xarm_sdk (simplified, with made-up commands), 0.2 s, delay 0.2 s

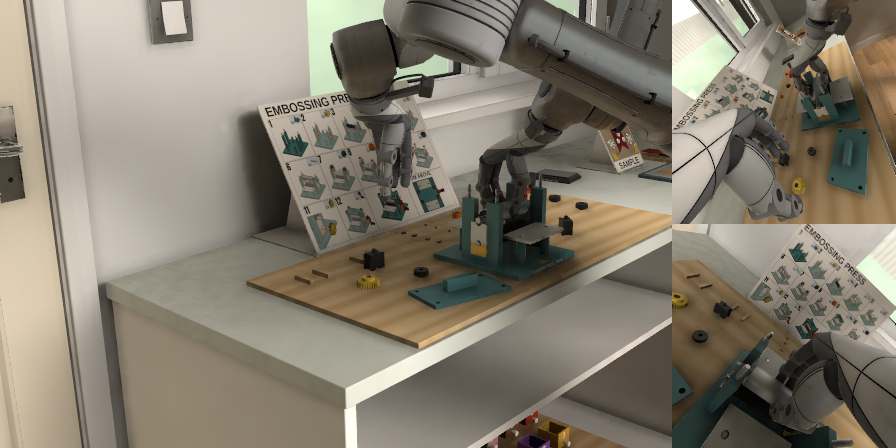R 558 11 863, 0 -4 -100, 100 1 0, 24, tips 15 31 134, 25 71 135, 6 71 136, -11 70 131. L 570 280 956, 0 0 -100, -49 87 0, 62, tips 12 -12 134, 25 -90 136, 7 -90 135, -12 -90 131. Base. Camera -283 1229 1281, 69 -67 -29, -70 -71 -3
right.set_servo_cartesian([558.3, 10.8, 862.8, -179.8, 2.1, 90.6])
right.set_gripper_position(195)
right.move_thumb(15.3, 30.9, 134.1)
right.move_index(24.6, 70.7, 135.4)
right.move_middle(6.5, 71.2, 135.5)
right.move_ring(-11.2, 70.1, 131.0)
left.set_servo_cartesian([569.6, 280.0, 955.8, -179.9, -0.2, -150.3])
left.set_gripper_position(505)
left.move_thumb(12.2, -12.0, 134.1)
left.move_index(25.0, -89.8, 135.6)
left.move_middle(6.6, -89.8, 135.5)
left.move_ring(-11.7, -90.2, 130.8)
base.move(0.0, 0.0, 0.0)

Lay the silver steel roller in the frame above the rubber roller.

right.set_servo_cartesian([557.9, 10.6, 857.9, -179.8, 2.1, 90.7])
right.set_gripper_position(75)
right.move_thumb(15.3, 54.9, 126.1)
right.move_index(23.6, 56.7, 131.4)
right.move_middle(6.5, 64.1, 133.5)
right.move_ring(-11.2, 67.0, 130.0)
left.set_servo_cartesian([569.4, 279.5, 956.0, -179.9, -0.1, -150.4])
left.set_gripper_position(504)
left.move_thumb(12.1, -12.3, 134.1)
left.move_index(25.0, -89.9, 135.6)
left.move_middle(6.6, -90.0, 135.5)
left.move_ring(-11.7, -90.4, 130.8)
